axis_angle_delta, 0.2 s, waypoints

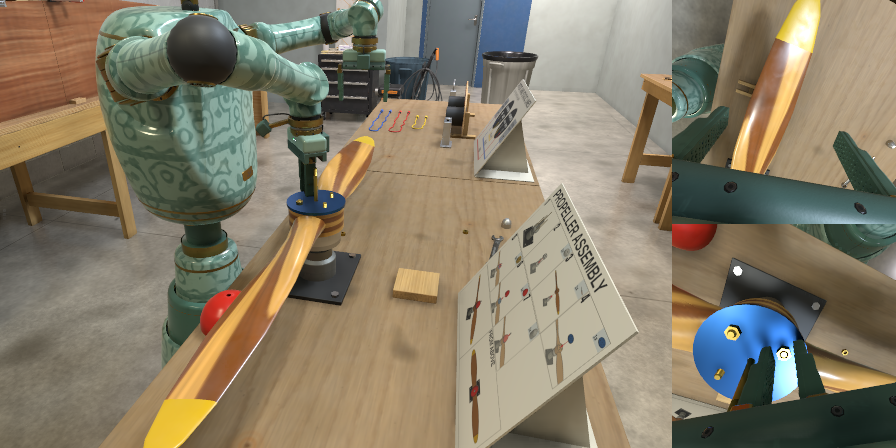R 354 -154 1056, 0 0 -100, -59 81 0, 21. L 389 259 1169, 0 0 -100, 99 13 0, 110. Base. Camera 637 -1046 1433, -22 87 -44, 97 24 0

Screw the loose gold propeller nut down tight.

right position: 0.0 0.0 0.0; rotation: -0.17 0.13 -0.98 0.4
left rotation: -0.91 -0.37 0.17 0.6
base: -0.1 0.0 0.0
